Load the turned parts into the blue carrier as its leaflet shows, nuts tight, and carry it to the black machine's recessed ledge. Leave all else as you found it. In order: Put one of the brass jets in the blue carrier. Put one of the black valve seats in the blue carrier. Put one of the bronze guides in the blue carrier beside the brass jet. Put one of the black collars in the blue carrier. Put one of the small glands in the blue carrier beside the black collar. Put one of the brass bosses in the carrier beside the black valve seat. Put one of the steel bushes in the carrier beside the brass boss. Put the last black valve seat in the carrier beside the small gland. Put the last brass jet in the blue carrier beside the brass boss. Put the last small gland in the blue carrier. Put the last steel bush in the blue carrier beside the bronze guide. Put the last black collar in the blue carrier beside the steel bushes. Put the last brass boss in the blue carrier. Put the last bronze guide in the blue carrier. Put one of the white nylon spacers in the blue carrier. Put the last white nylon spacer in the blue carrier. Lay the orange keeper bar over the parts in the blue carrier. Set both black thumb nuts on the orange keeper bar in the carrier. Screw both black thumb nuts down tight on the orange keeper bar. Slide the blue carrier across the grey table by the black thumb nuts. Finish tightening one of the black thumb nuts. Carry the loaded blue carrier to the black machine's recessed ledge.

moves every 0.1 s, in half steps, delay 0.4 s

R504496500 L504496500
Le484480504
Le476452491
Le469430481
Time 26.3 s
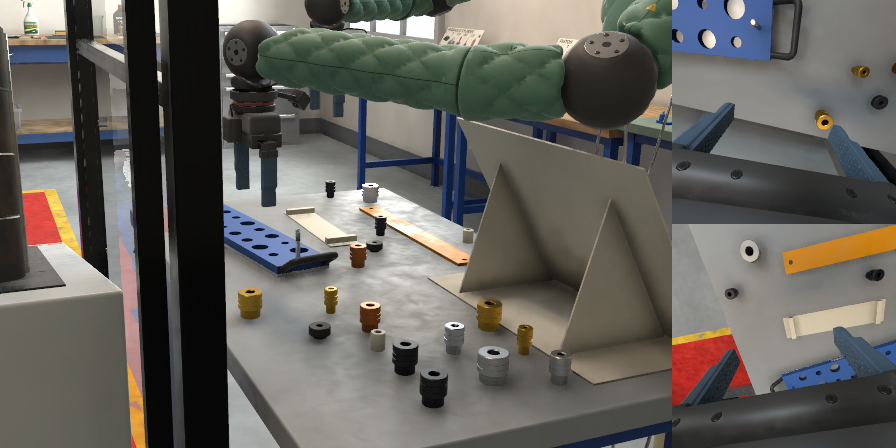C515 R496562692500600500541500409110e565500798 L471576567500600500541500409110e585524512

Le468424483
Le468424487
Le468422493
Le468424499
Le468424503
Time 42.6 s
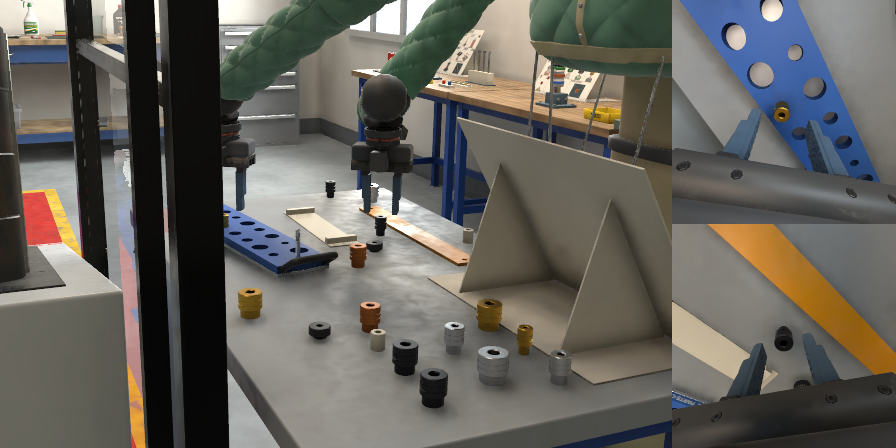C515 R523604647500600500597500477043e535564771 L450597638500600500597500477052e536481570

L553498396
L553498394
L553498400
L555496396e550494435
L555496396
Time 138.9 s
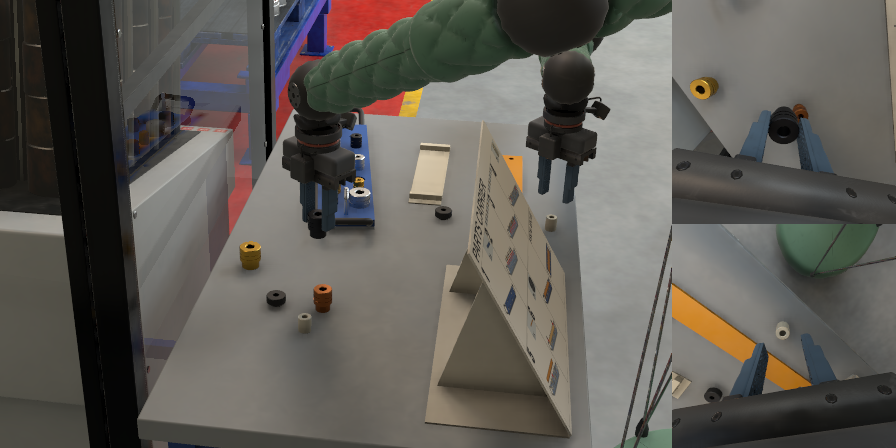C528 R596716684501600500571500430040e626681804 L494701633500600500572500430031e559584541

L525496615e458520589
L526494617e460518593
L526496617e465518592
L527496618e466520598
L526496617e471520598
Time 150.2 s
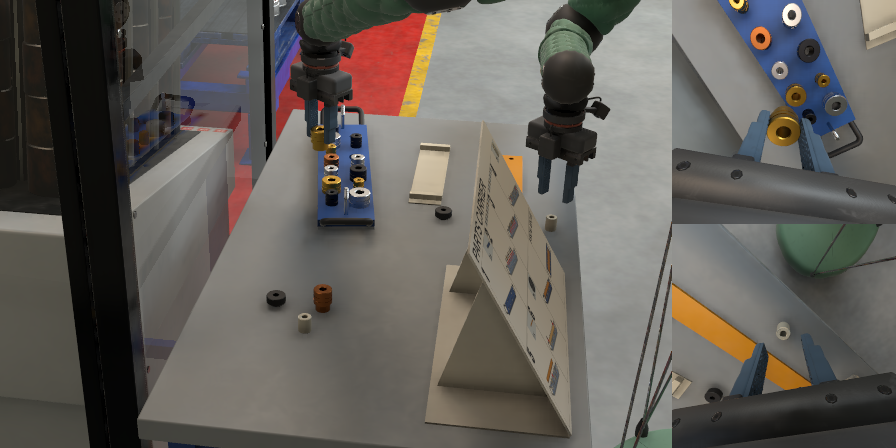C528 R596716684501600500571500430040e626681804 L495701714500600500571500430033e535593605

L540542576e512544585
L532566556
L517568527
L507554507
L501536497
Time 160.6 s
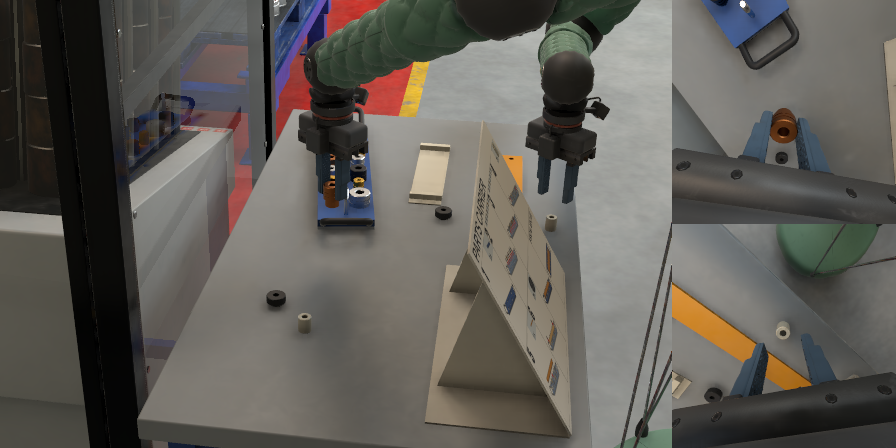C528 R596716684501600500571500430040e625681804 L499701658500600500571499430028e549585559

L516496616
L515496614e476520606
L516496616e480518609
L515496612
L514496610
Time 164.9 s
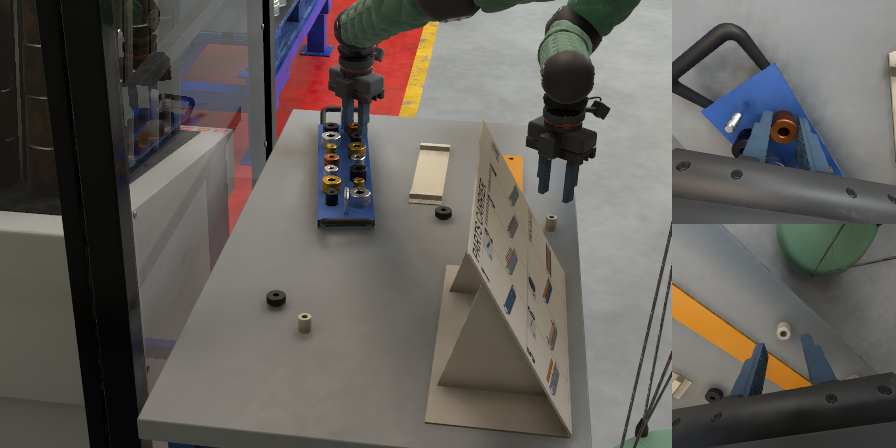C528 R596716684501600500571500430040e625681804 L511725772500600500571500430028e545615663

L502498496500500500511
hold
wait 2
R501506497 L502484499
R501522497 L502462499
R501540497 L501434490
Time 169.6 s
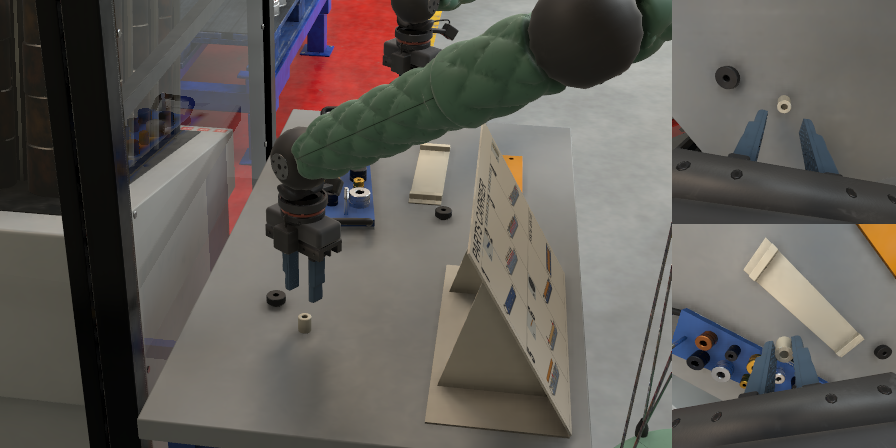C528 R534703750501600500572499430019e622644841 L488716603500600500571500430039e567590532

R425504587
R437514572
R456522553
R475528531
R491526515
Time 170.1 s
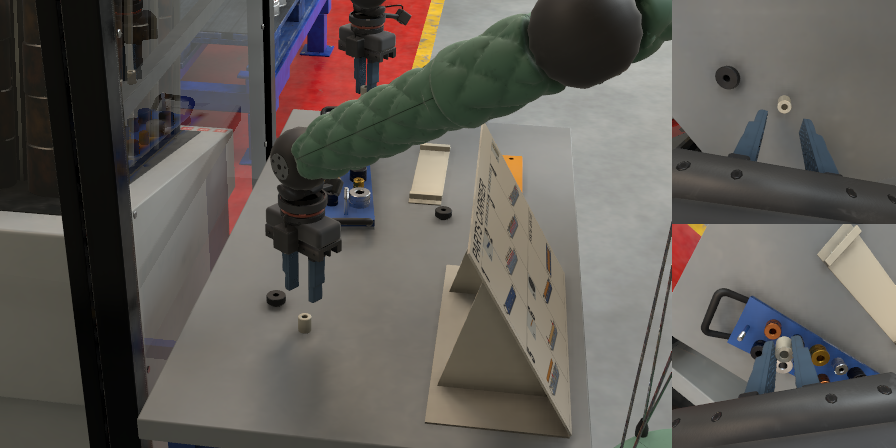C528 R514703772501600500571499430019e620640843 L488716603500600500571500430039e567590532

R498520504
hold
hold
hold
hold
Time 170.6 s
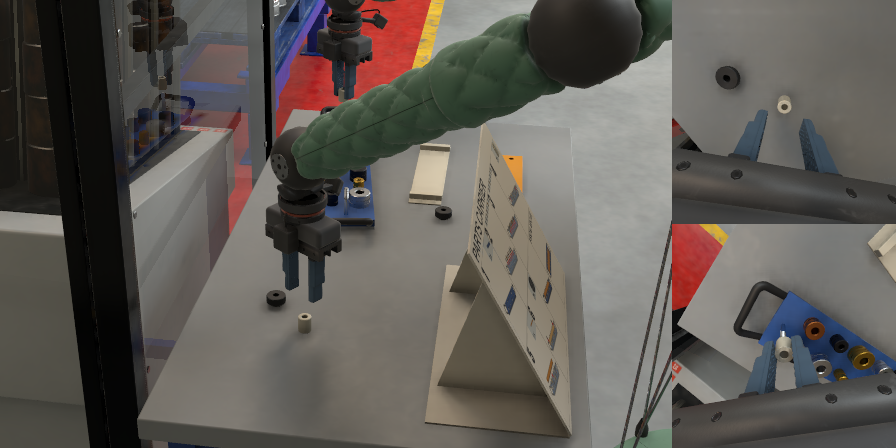C528 R505710782500600500571500430019e617640841 L488716603500600500571500430039e567590532

hold
L502498503
R504496502 L503498505
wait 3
R501500502
R501502502
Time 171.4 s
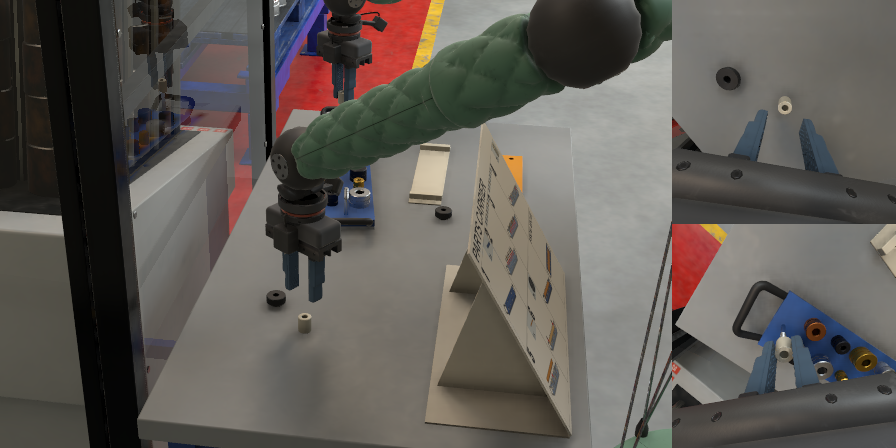C528 R505710782500600500571500430019e617640840 L488716604500600500571500430039e567590532

R503504501
R503504501
R503508501
R503514501
R503528501
R503540501
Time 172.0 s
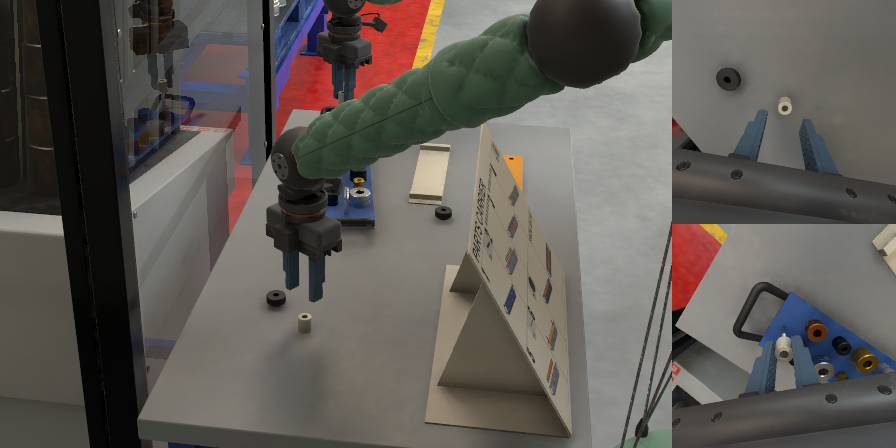C528 R505711782500600500571500430019e617640840 L488716604500600500571500430039e567590532

R503546501
R503542501
R503532501
R503518501
R503506501
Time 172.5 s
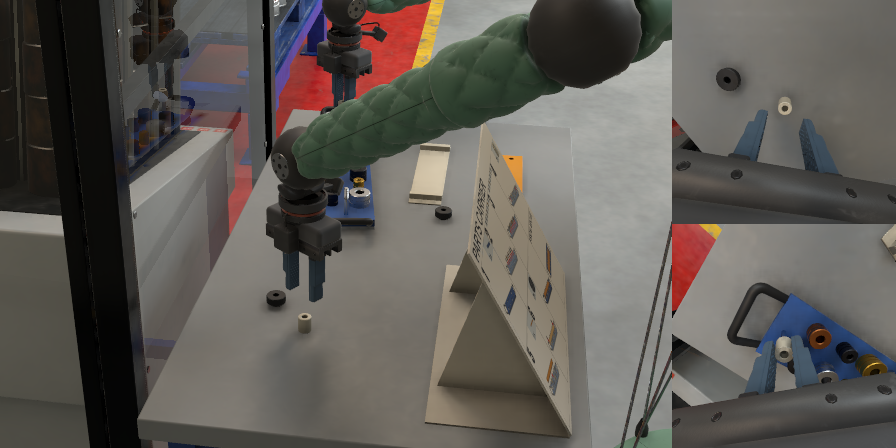C528 R505717782500600500571500430019e617643839 L488716604500600500571500430039e567590532

hold
hold
L503514501
L503532501e481522526
L503548501e477530534
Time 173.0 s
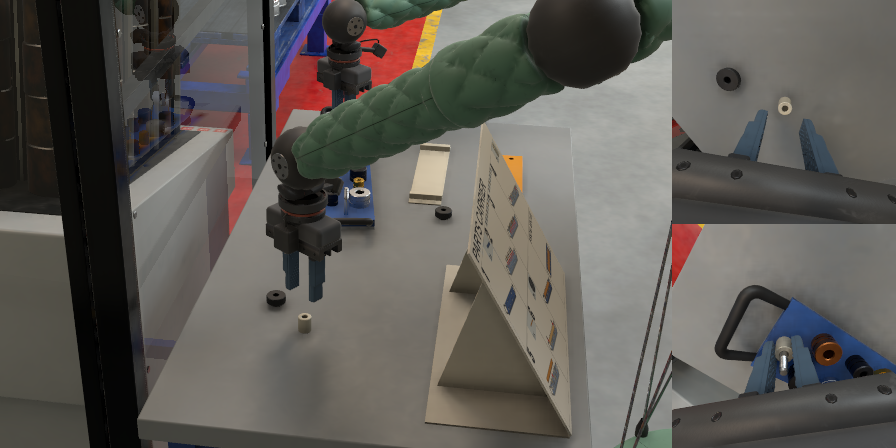C528 R505725782500600500571500430019e618646837 L488716604500600500571500430039e567590532

L500550500
L503542501
L504530499
L503514501
L503506501
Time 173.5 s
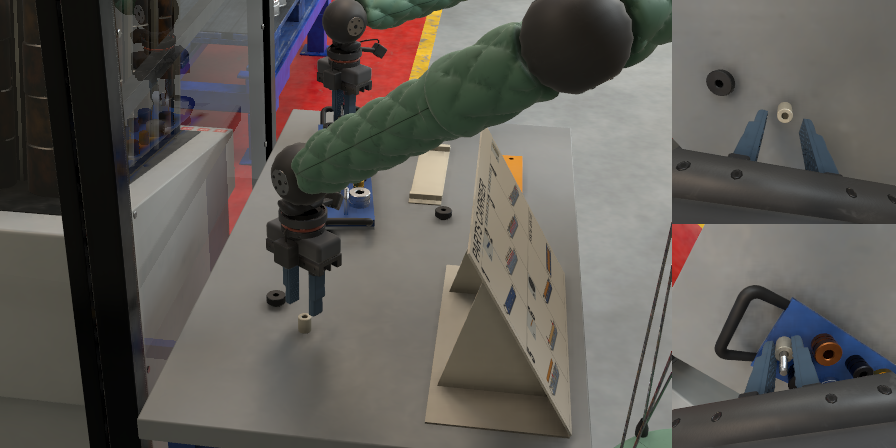C528 R505725782500600500571500430019e617646837 L488724604500600500571500430039e566592535

hold
hold
R503500501500500500511 L503496501500500500473
hold
hold
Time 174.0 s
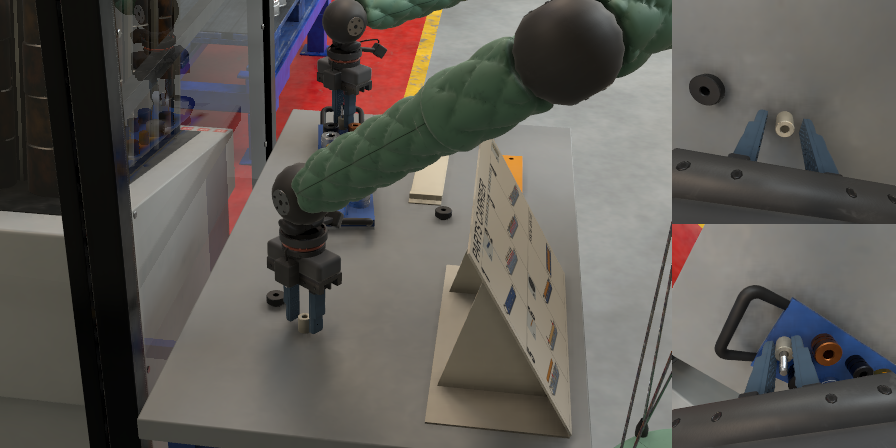C528 R505725782500600500571500430019e617645837 L489730604500600500571500430039e565597537

hold
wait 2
R503486501 L503486501500500500492
R503468501 L503464501
R501438502500498500536 L501432502
R503408501500496500500e482468512 L502404503
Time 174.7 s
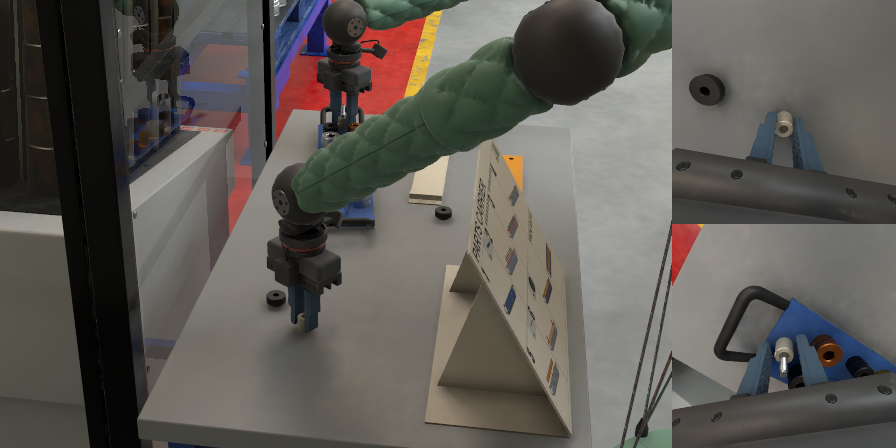C528 R505725782500600500571500430030e618646837 L489730604500600500571500430019e565597537

R505388497500492500500e482460516 L506390520e498454494
R512388490500488500500e484462515 L513400546e487458509
R529402471500484500500 L517424577
R550430453499484498500 L522460600
R567456430499482498500 L525482615
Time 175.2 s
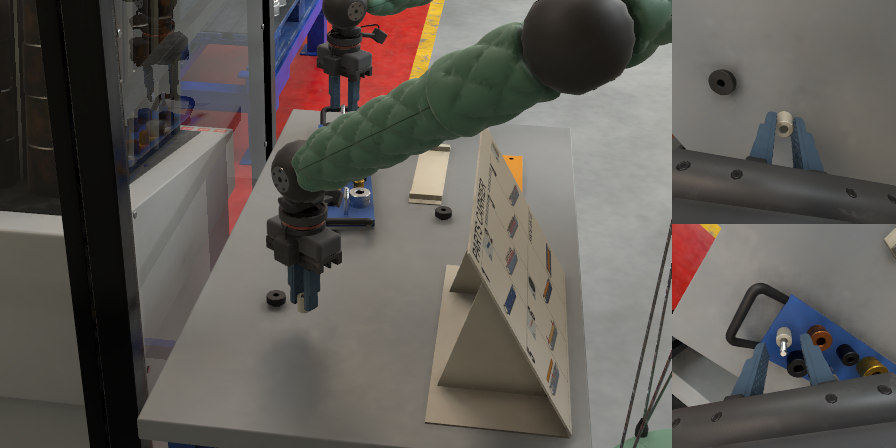C528 R505714782500600500572500431049e617641840 L488718604500600500571500430019e567591533

R576480422499484498500 L526494617e447512573
R581494419500484500500 L526498617e446510578
R582496418500484500500 L528498616e446512583
R582500418499482498500 L528496616e451518582
R581498416499482498500 L527496614e453520585
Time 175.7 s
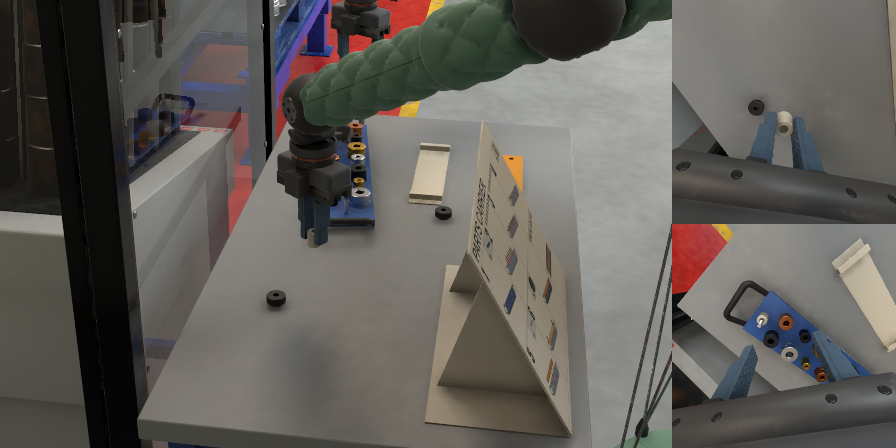C528 R514693773500600500581500441066e619634845 L492703624500600500571500430019e562584538

R581498416500484500500 L526498617e454516590
R579498420500484500500 L525498612
R580498417499484498500 L525500612
R580496417499484498500 L526506610
R580498417500484500500 L522514593
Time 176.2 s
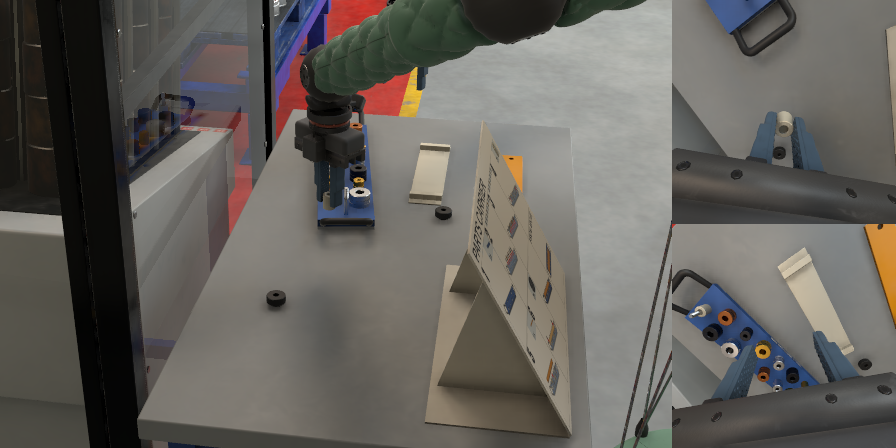C528 R534692752500600500589500454066e621638844 L498702654501600500571499430019e550585555

R580498414500482500500 L517522570
R582498413499482498500 L511528538
R579496415500484500500 L505526516
R579498415500484500500 L501518502
R572498424500486500500
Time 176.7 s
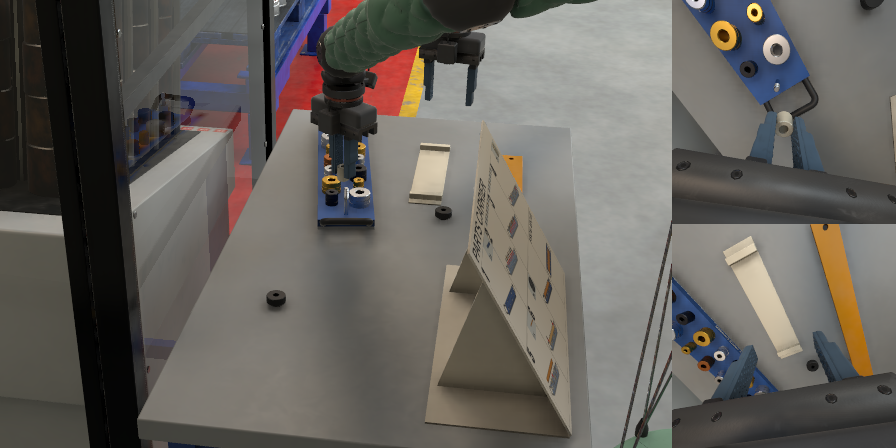C528 R555692732500600500594500467066e619644839 L504704682501600500571499430019e541590576

R562498438499488498500 L503500498
R544496454500490500500
R524498475
R511498491
hold
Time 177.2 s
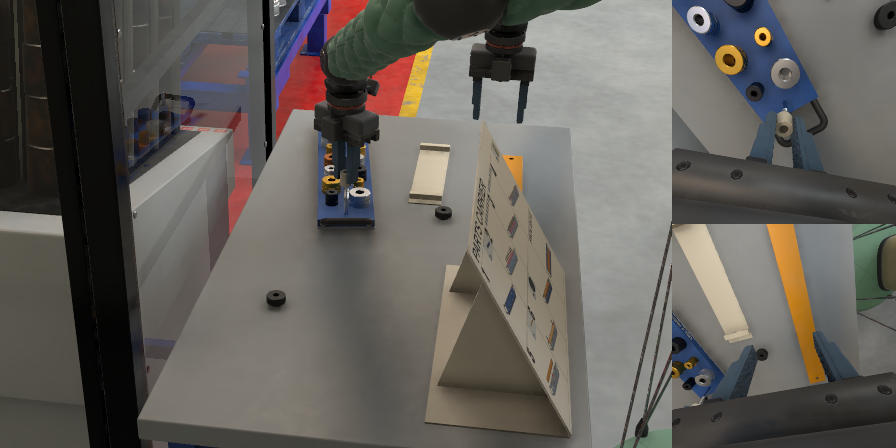C528 R574692711500600500598500481066e615653829 L505710687501600500571500430019e540594582

hold
hold
hold
R503498498
R502498496 L502498496
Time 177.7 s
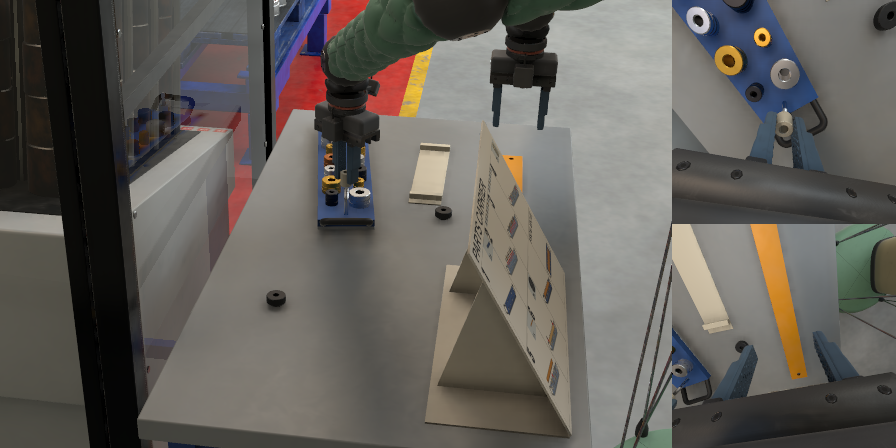C528 R580692705500600500599500485066e613657824 L505710687500600500571500430019e540594582

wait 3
L502498499
L503500498
L503504498
L502506499
L502508499e496508517
L502512499
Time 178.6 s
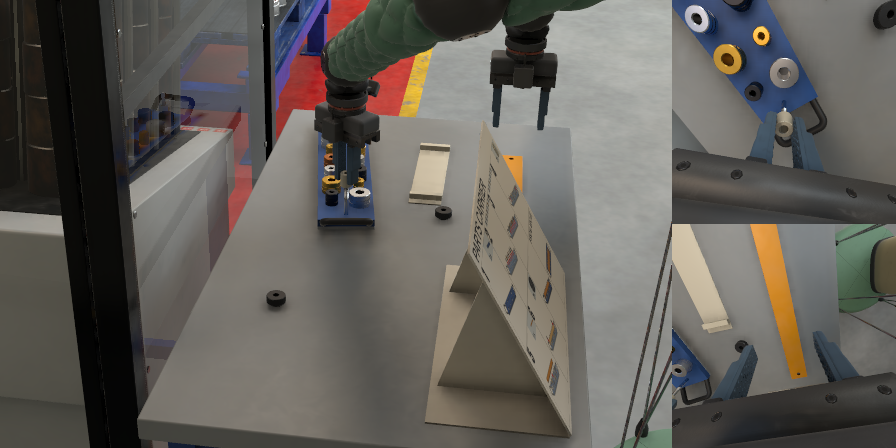C528 R580692705500600500599500485066e613657824 L505710687500600500571500430019e540594581

L502524499
L503538501
L503544501
L502542499
L503532498
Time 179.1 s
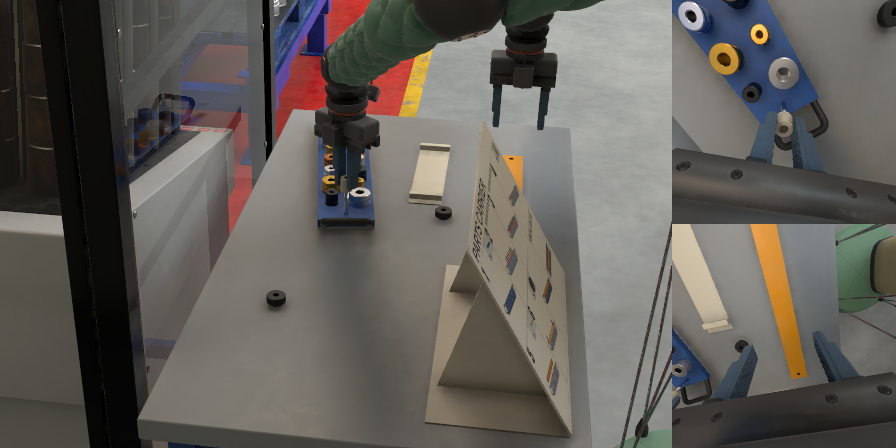C528 R580692705500600500599500485066e613657824 L505713687500600500571500430019e540594582

L501518497
L502506499
hold
hold
hold
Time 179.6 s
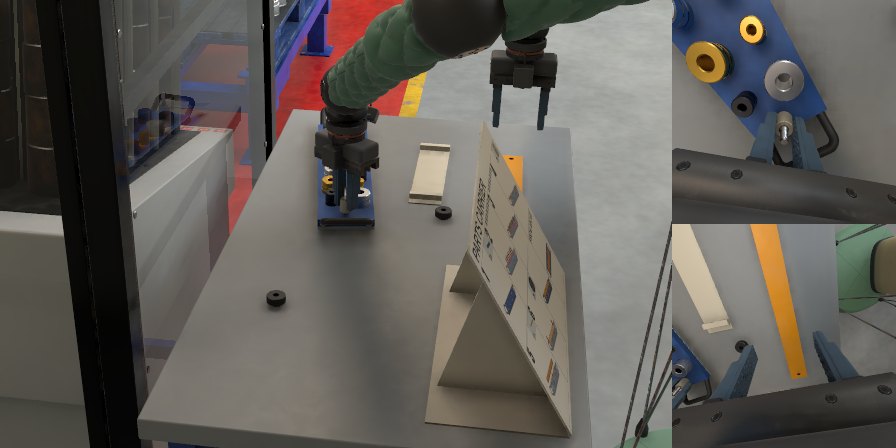C528 R580692705500600500599500485066e613657824 L505723687501600500571500430019e540601585

hold
L503500501
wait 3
R502520503 L503500498500500500511
R503546505 L503498498
R505578508 L503480498
R505598511e530514509 L502456499500502500500
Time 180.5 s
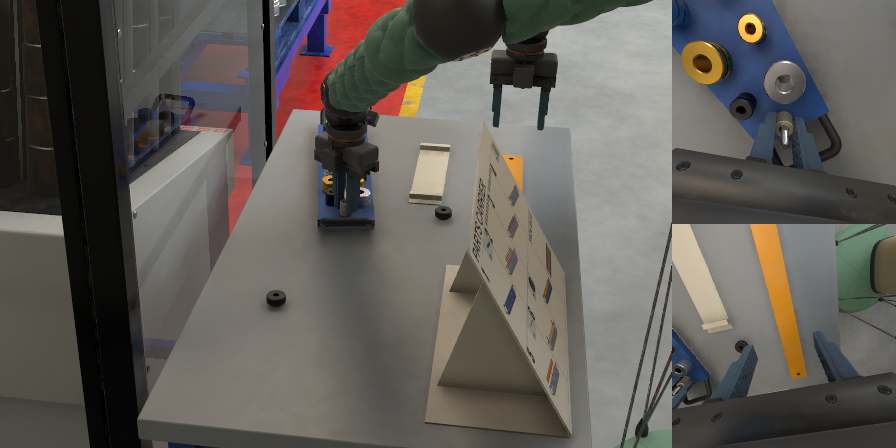C528 R580692705500600500599500485066e613657824 L505724687500600500571500430019e540602585

R505608511500500500500 L501432497500508500500
R504610509 L499416491500514500520
R503592505 L500418481500524500500
R503574501 L495428467500534500500e502458475
R502548496 L496448453500538500500e507464467
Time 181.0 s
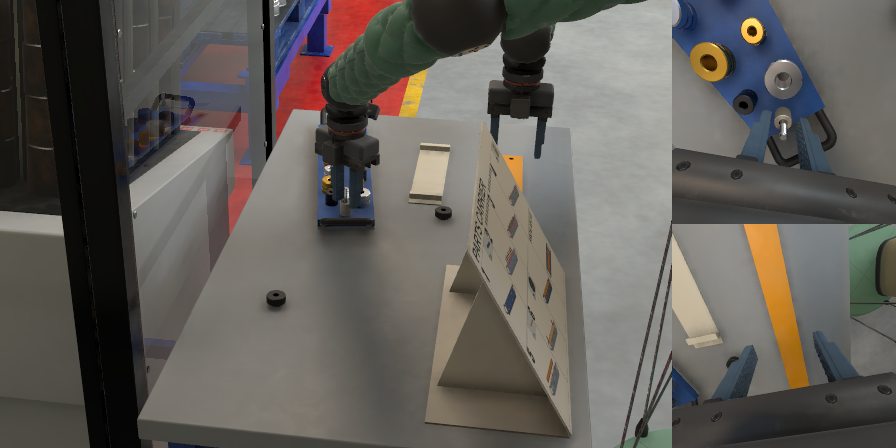C528 R581710707500600500599500485066e618659826 L505719687500600500570500429030e540600584

R501530497 L492460443500538500500
R500516500 L490472433500538500500
R502506499500500500464 L491480432500538500500
L493486431500536500500
R502500499 L490488430500536500500
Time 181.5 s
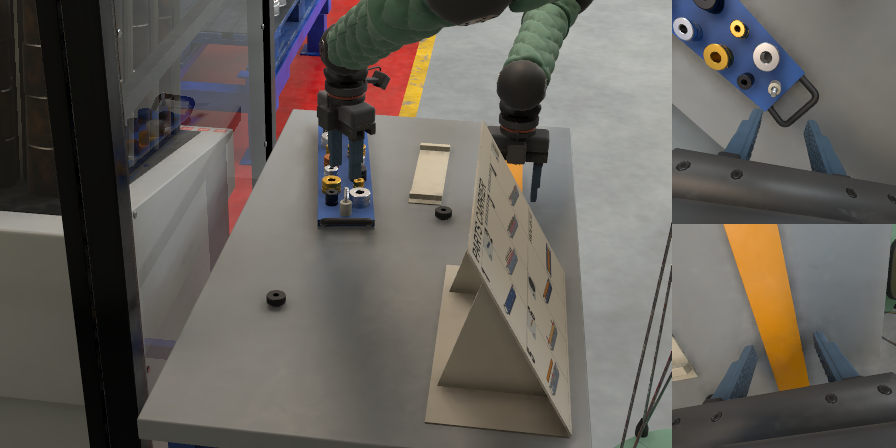C528 R581730708500600500599500485066e624664825 L504702679500600500550500413050e541587576

L491488427500538500500e519490459
L491488432500538500500
L490488430497538499500
L490488430497538499500
L491488432500538500500
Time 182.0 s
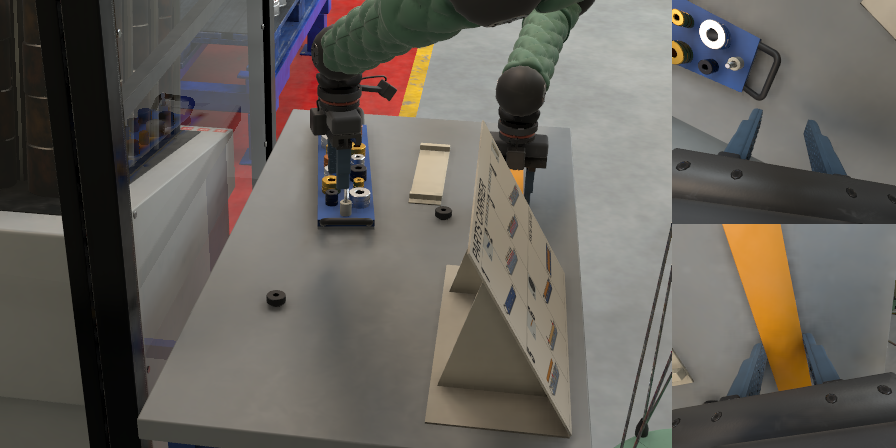C528 R581732708500600500599500485044e625665825 L501698662500600500519500402050e547583561

L491488432500536500500
L491488434500536500500e517490472
R503496501 L493488442500532500500e515494479
R503486501 L494490458500524500500
R501468502 L497494473498514501500
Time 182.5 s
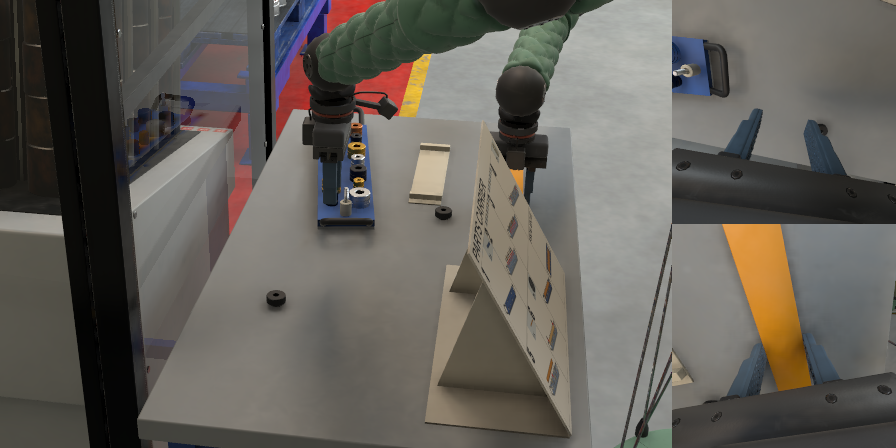C528 R581732708500600500599500485044e625665825 L498696644500600500485500401050e554579549

R501440502 L500496488498508501500
R499410503
R490394507500498500500
R476396511500496500500
R447418521500494500500
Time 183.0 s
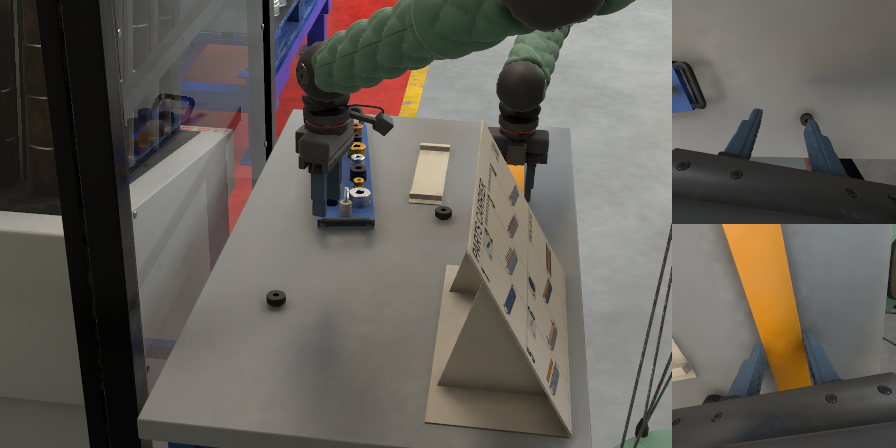C528 R581728707500600500599500485044e625664825 L497695632500600500463500407050e559577541

R421444530500494500500
R404470539500494500500
R396486542500494500500
R396496542500494500500
R396496542499494503500 L504496502
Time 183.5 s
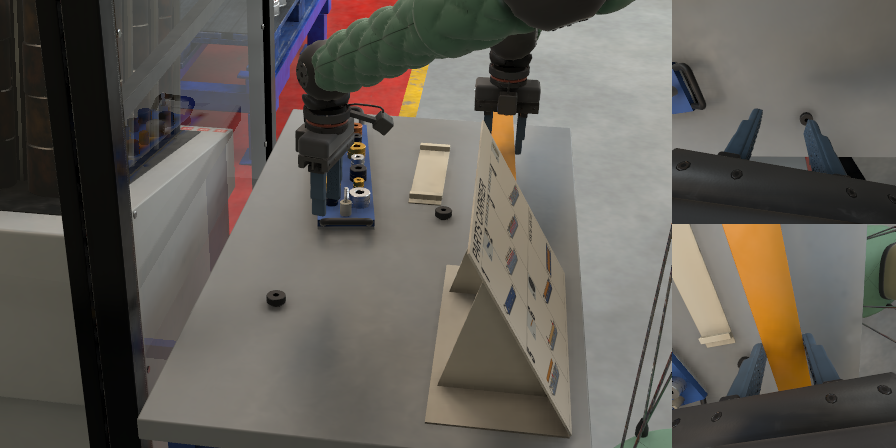C528 R573705710500600500599500488044e618656828 L497694632500600500463500407050e560577540

R396494542499494503500
R397494541501494502500
R396494539501494502500
R396496539501494502500e455480482
R396498539500494500500e455480479
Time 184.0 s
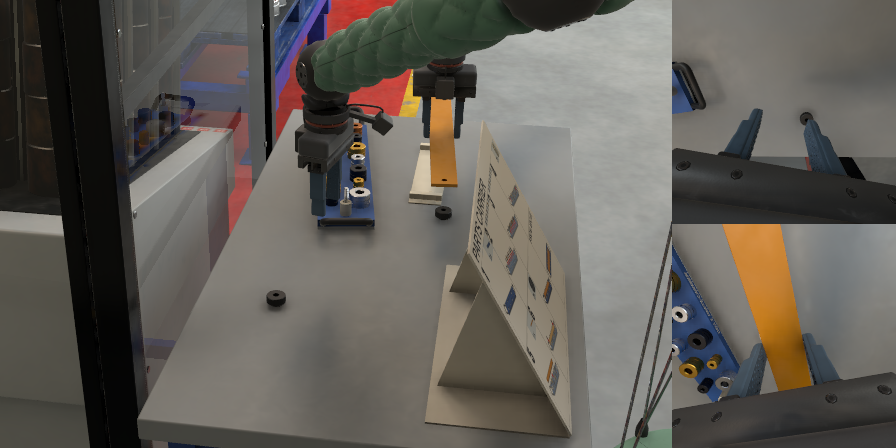C528 R546703720500600500600500494044e610648829 L496694632500600500463500407050e560577540

R404500539500496500500e459486474
R415506534e465490472
R435518525
R462524515
R480526510
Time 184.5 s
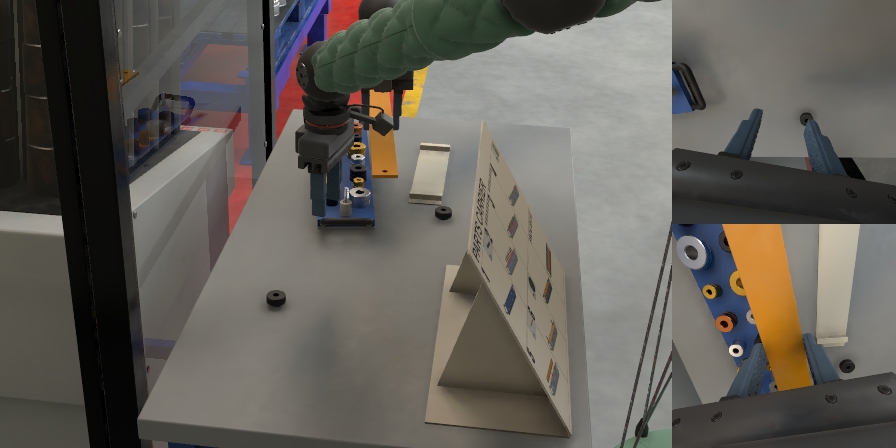C528 R519704729501600500600499500044e601643826 L496694632500600500463500407050e560577540

R494524506
R499518503
R503508501
R503500501
hold
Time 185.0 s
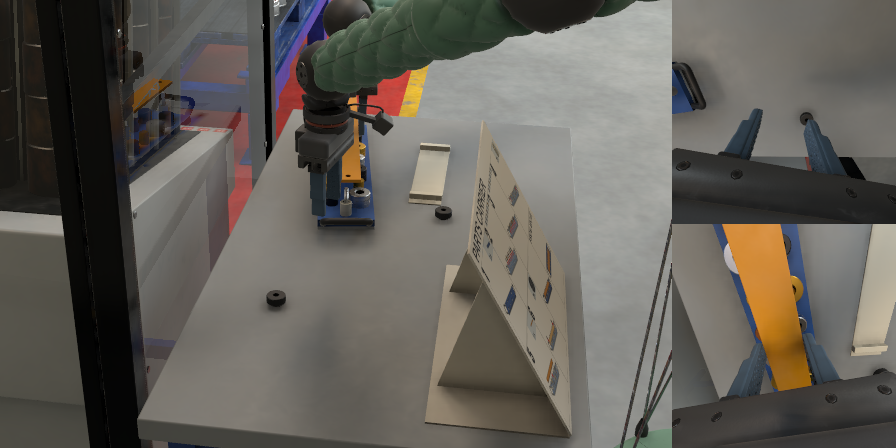C528 R505710734501600500600499500044e597642822 L496694632500600500463500407050e560577540

hold
hold
hold
R502494503 L502496503
R503494505 L502494503
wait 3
R500498500498498501500
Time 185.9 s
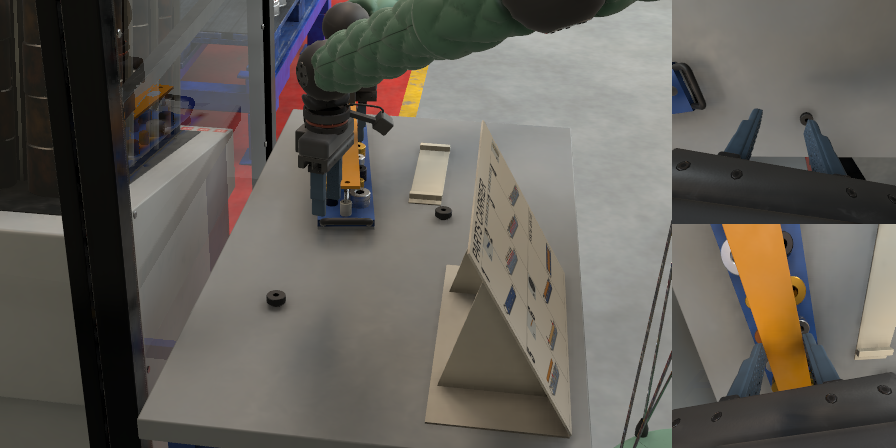C528 R505712734501600500600499500044e597643821 L496694632500600500463500407050e560577540

R497500499
R498502501
R501504502
R503508501
R503510501
R503518501
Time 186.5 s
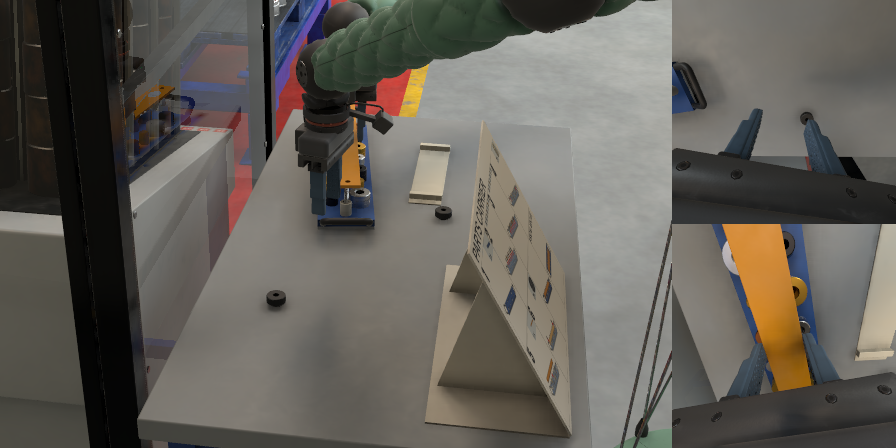C528 R505712735500600499600500501044e597643822 L496694632500600500463500407050e560577540

R503524501
R503524501
R502516503
R504508502
hold
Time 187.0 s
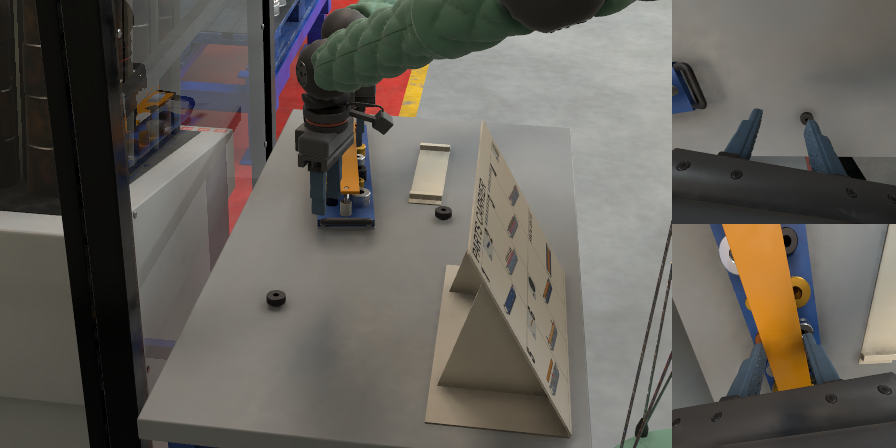C528 R505715734500600500600500501044e597644821 L496694632500600500463500407050e560577540

hold
hold
R501498502500500500510 L499500498500492500500
R501494502 L493504497500484500500
R503476501 L486508493500472500500e488512518
